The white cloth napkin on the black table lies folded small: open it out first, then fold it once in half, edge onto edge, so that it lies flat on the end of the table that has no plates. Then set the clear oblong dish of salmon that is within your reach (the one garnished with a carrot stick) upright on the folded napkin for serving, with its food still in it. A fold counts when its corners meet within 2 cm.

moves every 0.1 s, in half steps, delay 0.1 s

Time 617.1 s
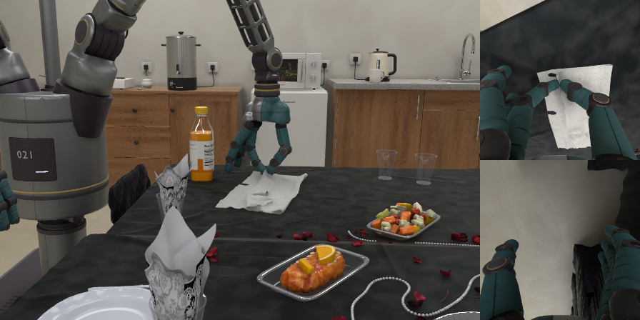C512 R356575471500600500600500493202t500381732i537616735m500616735r463616735e301428548 L522589634501600500591499460000t500515732i537376732m500488735r463376732e468408604

L501498501t500527499i500475486m500472499r500469482
Lt500532501i500474483m500467501r500475483
L499496501499500499500i500483487m500472502r500484487
Lt500512500i500489490m500489500
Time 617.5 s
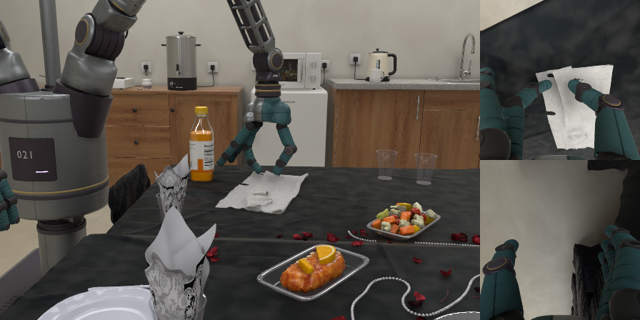C512 R356575471500600500600500493202t500381732i537616735m500616735r463616735e301428548 L523589634501600499591499460055t500542732i537341711m500459735r463343713e468409604

Lt500503500i500494495m500498500r500494494
L497494503i500494494r500494494
L496480504r500496496
L493466507501502501500i500495495r500496497
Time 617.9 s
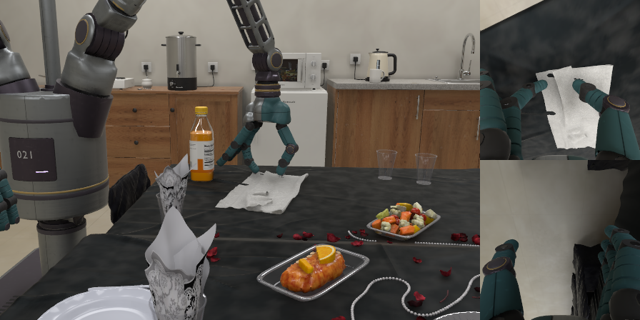C512 R356575471500600500600500493202t500381732i537616735m500616735r463616735e301428548 L523588634502600499591498459060t500546732i537341711m500457734r463343713e468407605

L489462515505508507500
L485470522506514514500i500494494
L487480523506516514500i500494494r500494494
L488488519505514513500i500494494r500494495
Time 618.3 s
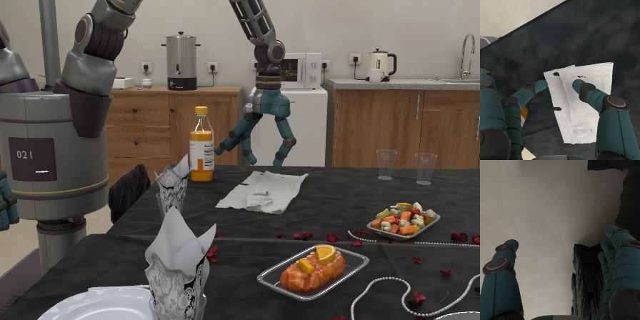C512 R356575471500600500600500493202t500381732i537616735m500616735r463616735e301428548 L520582637495600503588506452060t500545732i537342712m500457734r463341711e465406603

L492492512505508507500i500494494r500494494
hold
hold
Li500493494r500494494
